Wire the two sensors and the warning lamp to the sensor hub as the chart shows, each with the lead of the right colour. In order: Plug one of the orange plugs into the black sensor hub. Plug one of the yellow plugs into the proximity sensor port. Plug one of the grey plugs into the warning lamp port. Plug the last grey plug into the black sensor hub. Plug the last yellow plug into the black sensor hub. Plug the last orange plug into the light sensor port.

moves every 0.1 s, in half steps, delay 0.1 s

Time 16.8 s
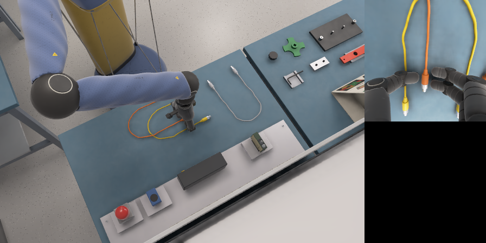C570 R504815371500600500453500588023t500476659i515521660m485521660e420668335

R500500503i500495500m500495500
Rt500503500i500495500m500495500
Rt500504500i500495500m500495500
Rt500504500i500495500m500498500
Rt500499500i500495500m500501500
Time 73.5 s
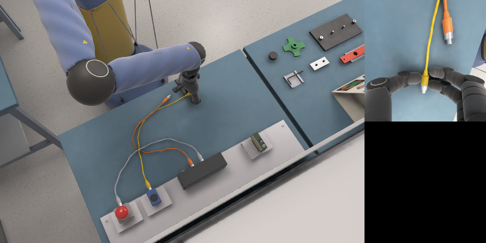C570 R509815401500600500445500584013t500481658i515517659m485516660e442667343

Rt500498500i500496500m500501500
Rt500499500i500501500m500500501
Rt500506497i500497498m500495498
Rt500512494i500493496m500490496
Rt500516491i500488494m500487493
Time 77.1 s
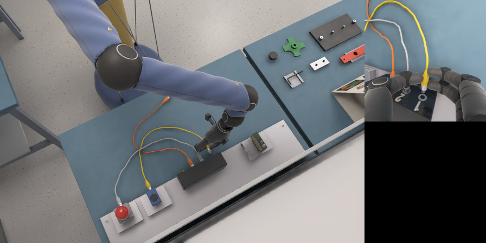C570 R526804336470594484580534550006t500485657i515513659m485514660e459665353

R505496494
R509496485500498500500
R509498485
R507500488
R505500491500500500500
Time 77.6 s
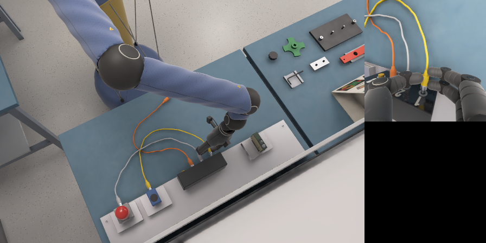C570 R528804333470594484579534551006t500485657i515513659m485514660e460666354

R505498491
R505496491
R507496488
R509496485
R508496483
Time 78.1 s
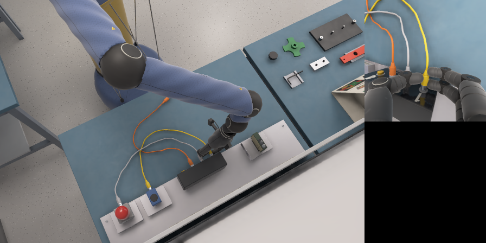C570 R529804331470594484579534551006t500485658i515513659m485515660e462667354

R506496489
R505496491
R501498498
R499498504
R498498506
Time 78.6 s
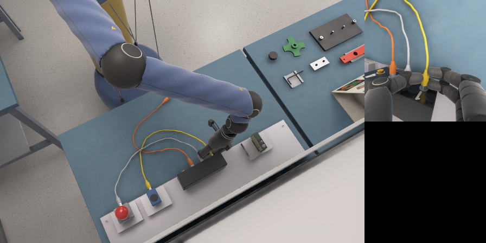C570 R529804330470594484579534551006t500485658i515513659m485515660e462668355

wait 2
R499496502t500513492i500489494m500488493
R500496500t500504497i500498498m500496497
Rt500493500i500508500m500506499
Rt500489501i500511501m500509500
Rt500489501i500511501m500510500
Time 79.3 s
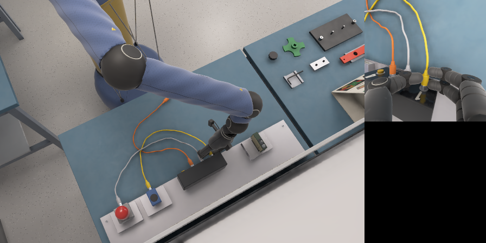C570 R529804330470594484579534551010t500483657i515515659m485516660e462668354

Rt500494501i500506501m500506501
R499498504t500499500i500502500m500502500
hold
R499494504t500501500
R501484508
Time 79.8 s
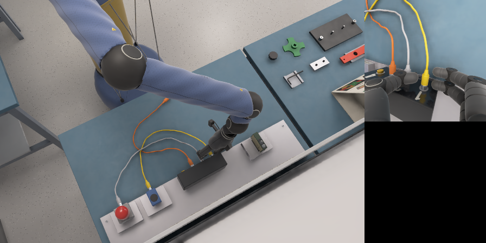C570 R529805330470594484579534551028t500474658i515525660m485525660e462668354

R502470517500498500500
R496458535502488494500e477464487
R485454549504476485500e442446468
R467464556503466477500
R458482558500460470500
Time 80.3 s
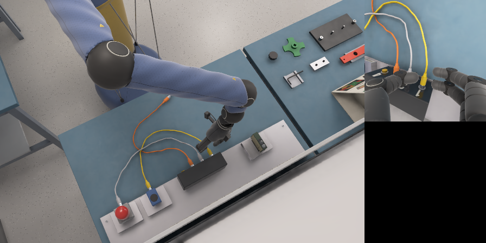C570 R528797337478596482575528560028t500474658i515525660m485525660e455659351

R451492561496452466500
R446498564491442465500
R442500572489436469500e364508451
R439502576487432480500e376536458
R439504576485428493500e397556466
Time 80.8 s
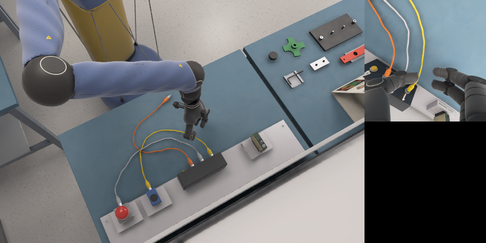C570 R515795354516595474542517589028t500474658i515525660m485525660e422653337

R440506575487426507500e430542479
R444504573491428518500
R445506574496430528500
R445508574504432534500
R445510571512434537500e522486507
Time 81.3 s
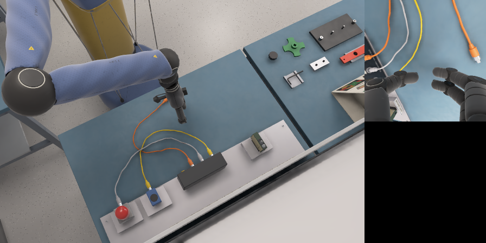C570 R500797373520596480476524594028t500474658i515525660m485525660e409658333

R445514569518440536500e518502503
R449516567518446529500e502536497
R452522559517458521500e490546493
R459528550511470511500
R474528538506482505500
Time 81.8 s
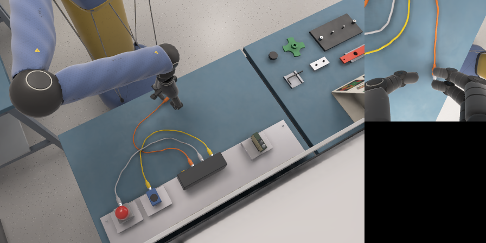C570 R485802390501600498431502572028t500474658i515525660m485525660e412661333

R485524523
R494516511
R496508505500500500500
R499500502
hold
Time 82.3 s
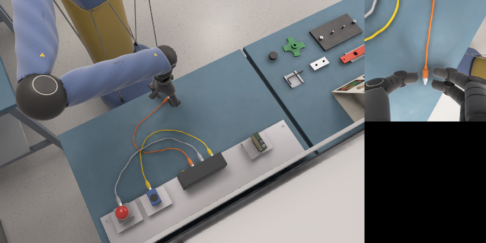C570 R482807394500600500427500568028t500474658i515525660m485525660e413666333

hold
hold
R500504503
R499512502500498500500
R497520500
R497524500500498500500
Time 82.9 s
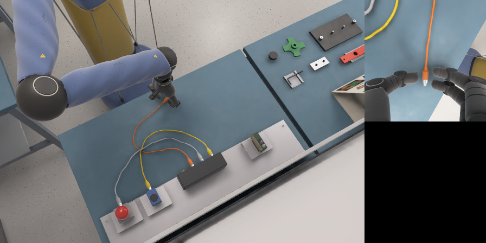C570 R482809393500600500426500568028t500474658i515525660m485525660e413667333

R498524503
R499520504t500504500i500496500m500496500
R500512503i500495500m500495500
R500506503t500504500m500495500
Rt500503500i500495500m500495500
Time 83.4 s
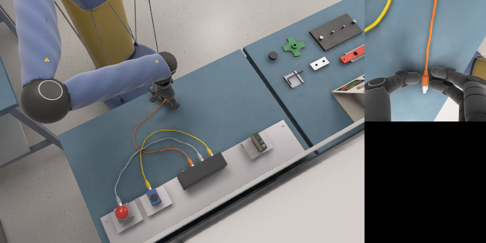C570 R482815393500600500426500567021t500478658i515521660m485521660e413672333

Rt500503500i500495500m500495500
Rt500503500i500495500m500495500
Rt500503500i500495500m500495500
Rt500504500i500495500m500495500
Rt500498500i500495500m500501500
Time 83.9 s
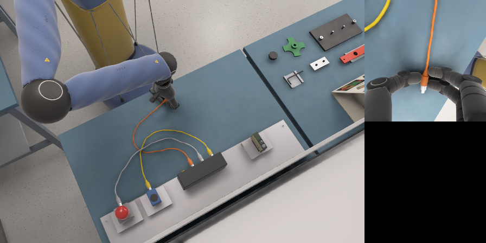C570 R482815393500600500426500567010t500481659i515514660m485515660e413672333

Rt500502499i500498499m500498499
Rt500509495i500493496m500492496
Rt500516491i500489493m500487493
Rt500517490i500488493m500486493
Ri500488493m500486493
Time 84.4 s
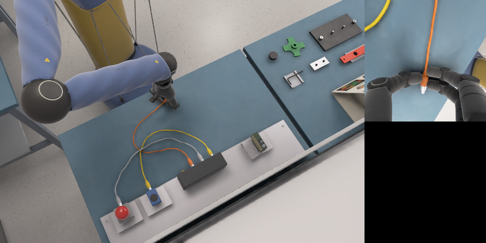C570 R482815393500600500426500567007t500483658i515512659m485514660e413672333

R500496503
R500486503i500487493e496488499
R500474503e491482498
R507454500498504499500e493470500
R516438499496510495500e486464499
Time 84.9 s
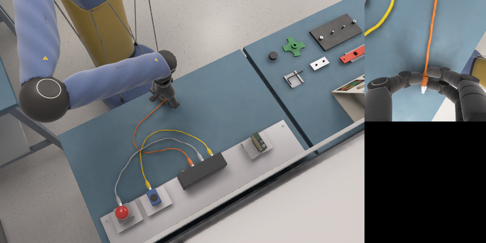C570 R482812393500600500426500568006t500484658i515512659m485513660e413670333

R536430495491522485500e492462501
R555438491487532477500
R571448489484540468500
R574468489485544461500
R578478487489546456500
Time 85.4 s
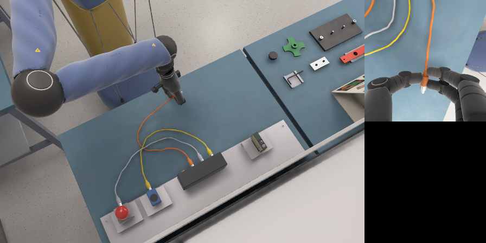C570 R496797390518598488449520583006t500484658i515511659m485513660e413662333

R579484485495546458500e508528499
R582490485502550464500e516528502
R588494484513552470500e522528501
R589496483520554475500
R589498483523554477500
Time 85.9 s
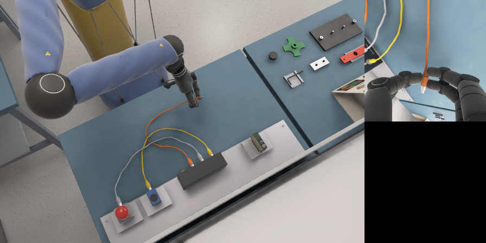C570 R518794385538589476499526596006t500484658i515511659m485513660e418667334

R589498483524552478500
R590498481525552481500e530532508
R589500480527552488500e541526512
R590500478530552498500
R588502477533548510500
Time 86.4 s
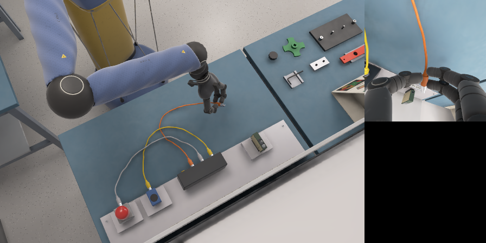C570 R542794379539589478547501588006t500484658i515511659m485513660e428674337

R584502476533544523500e589508535
R577504476532538530500e600506547
R570508475528534532500
R558518471521530529500
R544526469516526525500e593514559
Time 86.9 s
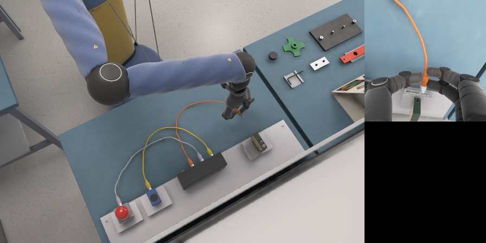C570 R562797373512599495577494563006t500484658i515511659m485513660e451677347

R531526463509522517500e578502550
R525520461503516510500e558502539
R519514462499510504500
R517504468
R510502477498500499500
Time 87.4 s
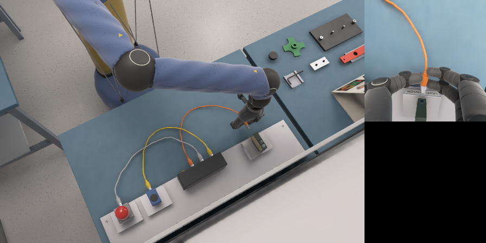C570 R570804362499600501586500550006t500484658i515511659m485513660e468679358

R507498488
R504498495
hold
hold
hold
hold
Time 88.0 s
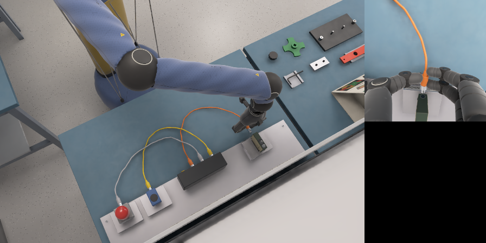C570 R571804359500600500586500551006t500484658i515511659m485513660e469680359

R505496496
R510496490500498500500
R510500487
R507502490
R505500491
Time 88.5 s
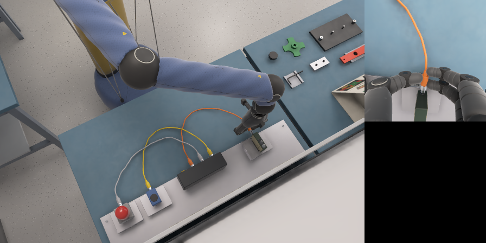C570 R573804357500600501586500552006t500484658i515511659m485513660e470680361

R503498492
R506496489
R508496486
R508496486
R508496483
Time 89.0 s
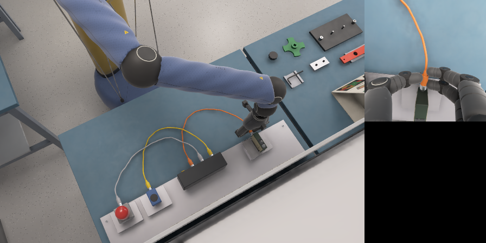C570 R574805355500600501586500552006t500484658i515512659m485513660e472681362

R507498488
R505496491
R501496498
R499498504
R498498506
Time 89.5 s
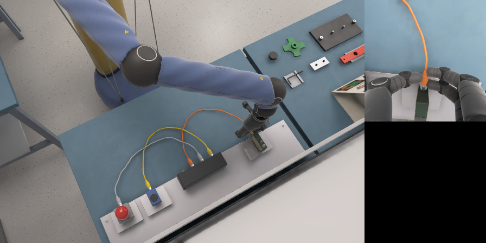C570 R574805354500600500586500552006t500484658i515511659m485513660e472681362

hold
hold
R500496503m500486493
R502496501t500510494i500493496m500492495
Rt500499499i500504499m500503498
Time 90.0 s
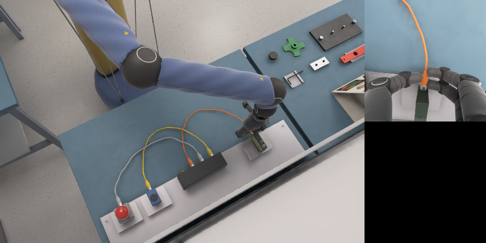C570 R574805354500600500586500552006t500484658i515511659m485513660e472681362

R500498500t500491502i500512501m500510500
Rt500490502i500513500m500511500
Rt500492501i500510501m500509501
Rt500497499i500504500m500504500
R499496504t500500499m500501500
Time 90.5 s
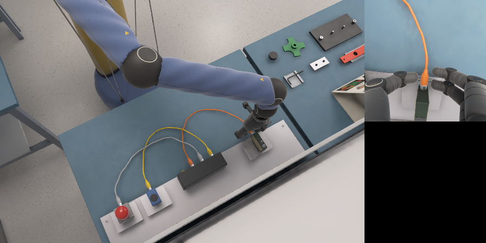C570 R575805354500600501586500552028t500474659i515524660m485525660e472681362

hold
hold
R498484506t500494500i500506500m500506500
R495468509498500499500
R492440514496500495500e479466481
R488416519493500490500e460446467
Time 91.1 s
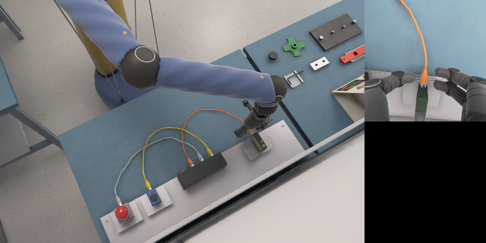C570 R574801355501600500586500552038t500469658i515530660m485530660e471679361

R489396521487500480500e434440452
R487386520484500472500e419440448
R488384519483500467500e411444449
R489388517483500467500e415452457
R493394515485500471500e429454468
